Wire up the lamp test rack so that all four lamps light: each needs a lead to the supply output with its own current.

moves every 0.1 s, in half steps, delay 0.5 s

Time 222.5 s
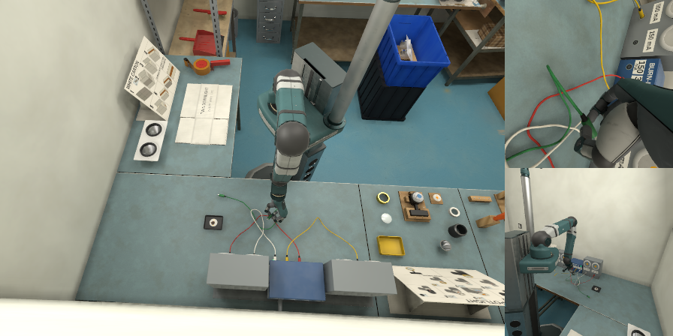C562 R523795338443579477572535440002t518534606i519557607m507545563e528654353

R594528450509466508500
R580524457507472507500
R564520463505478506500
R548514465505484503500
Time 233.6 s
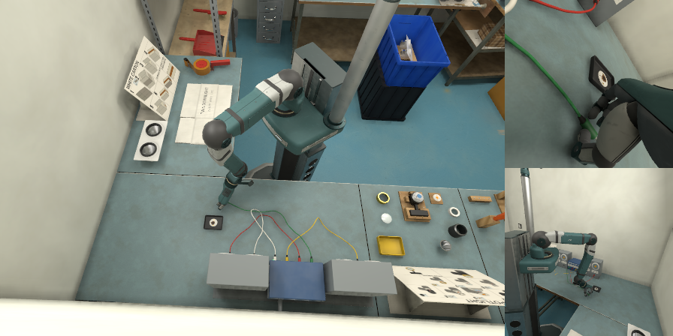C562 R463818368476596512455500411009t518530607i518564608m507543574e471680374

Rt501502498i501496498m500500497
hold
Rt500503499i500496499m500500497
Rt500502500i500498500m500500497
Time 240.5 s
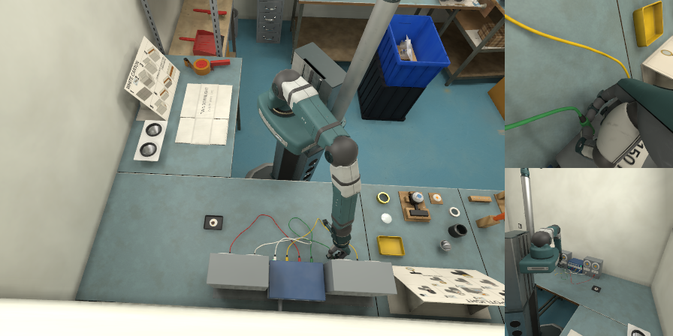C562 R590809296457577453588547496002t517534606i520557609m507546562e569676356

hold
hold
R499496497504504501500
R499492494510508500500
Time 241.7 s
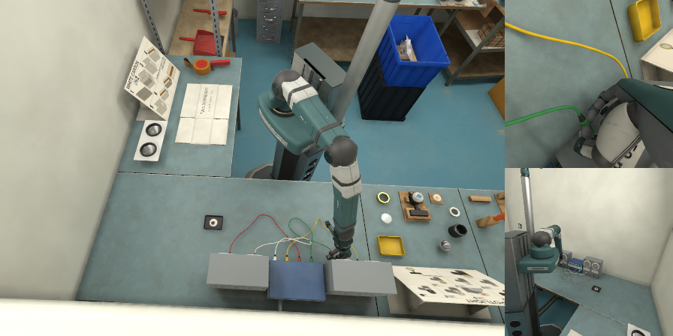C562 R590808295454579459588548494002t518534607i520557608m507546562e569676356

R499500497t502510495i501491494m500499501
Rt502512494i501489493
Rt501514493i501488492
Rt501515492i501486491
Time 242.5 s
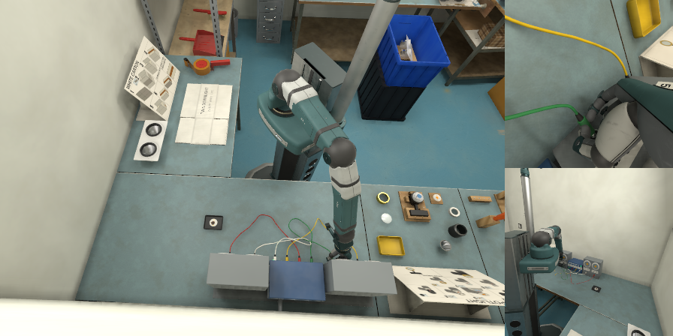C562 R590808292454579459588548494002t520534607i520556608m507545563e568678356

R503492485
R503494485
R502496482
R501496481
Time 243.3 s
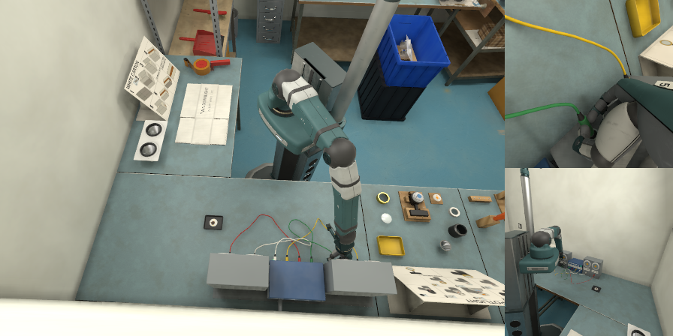C562 R590808291454579460587548495002t520534607i518557608m507545563e569678356

hold
hold
R500498493t499509496i502492496
R501498498t500499500i500499500
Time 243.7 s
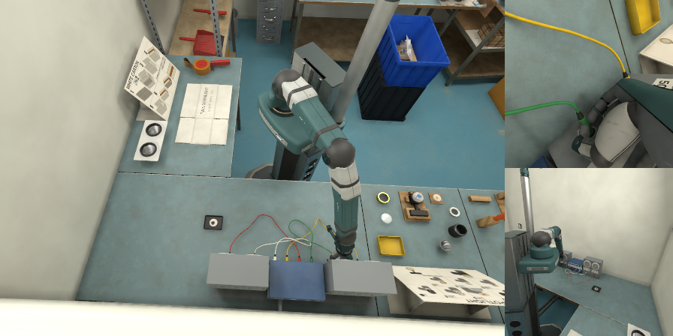C562 R590808290454579459587548495002t521534607i519556608m507545563e568679356

R500498500500500500500t500498500i499502500
Rt500495502i499505500
Rt499494499i499510500m500500502
R502498501t497494500i499509500m500500505
R507486514500498500500t496498499i499505500m500499506
R511474530500496500500m499499511
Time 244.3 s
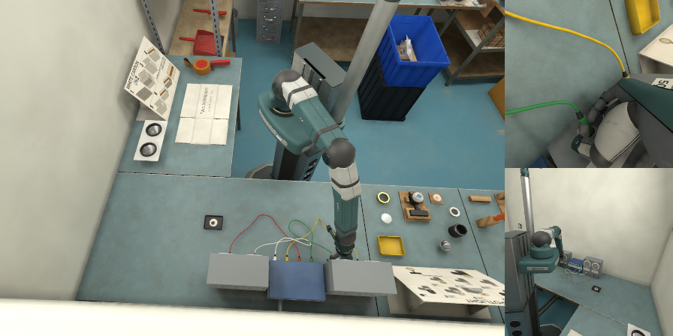C562 R590808290454579459587548495002t522534607i519556608m507545563e568679356

R514464541500494500500m499500507
R513458548500494500500m500500504
R511448563500494500500
R503440577502494501500
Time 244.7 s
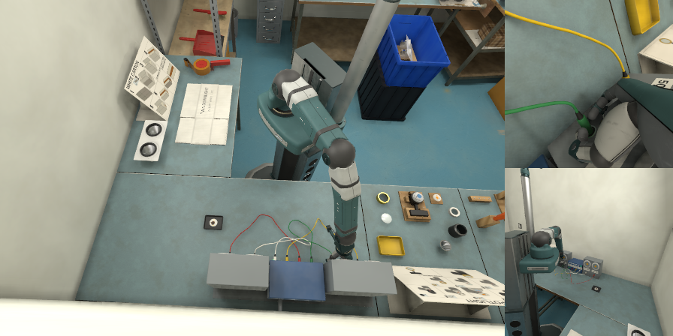C562 R590807290454579459587548495012t521527607i518565608m507545565e568678356

R495440579502494501500
R489446573502494501500
R489460555
R491472538502498501500
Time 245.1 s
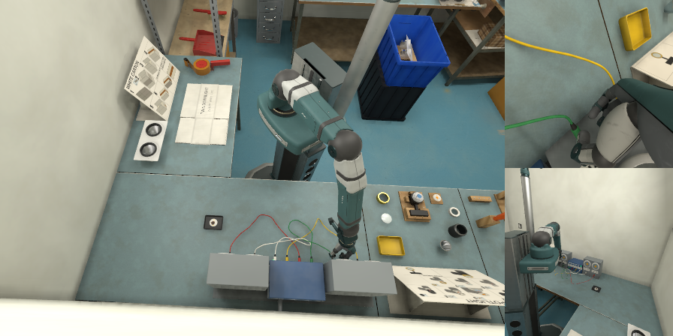C562 R593800298456579457588548498013t518527607i517566608m506544574e571668358

R495486518
R498494506500500500500
hold
hold
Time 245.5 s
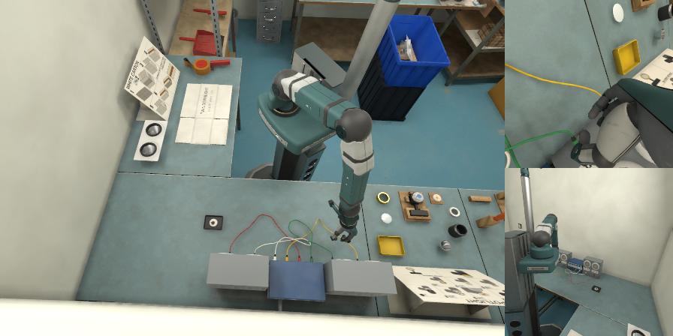C562 R593788314458579455588548503013t518527607i517566608m507544574e572651364

hold
hold
hold
hold
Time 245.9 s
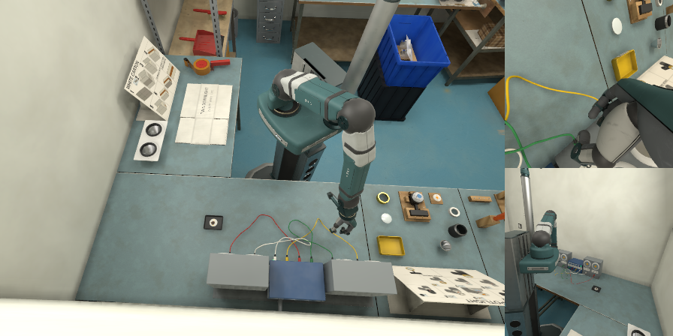C562 R592784319459579455588548504013t518527607i517566608m507544574e572646367

hold
hold
hold
hold
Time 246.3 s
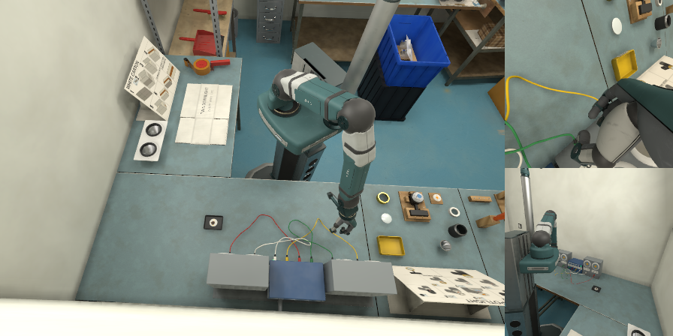C562 R592784319459579455588548504013t518527607i517566608m507544574e572646367

hold
hold
hold
hold
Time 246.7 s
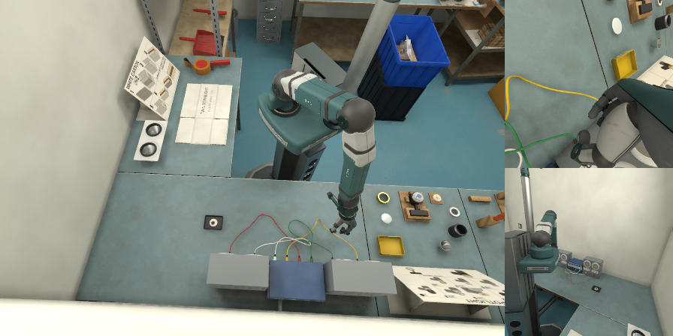C562 R592784319459579455588548504013t518527607i517566608m507544574e572646367

done
